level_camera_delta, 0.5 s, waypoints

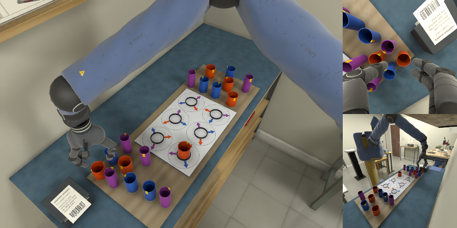R -262 754 449, 1 100 0, -99 1 -16, 61, tips 0 -43 176, 15 41 178, -15 41 178. Camera 887, 0 76 65, 100 0 0

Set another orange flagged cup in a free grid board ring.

R489506498500503501501t500500500i500500500m500499500
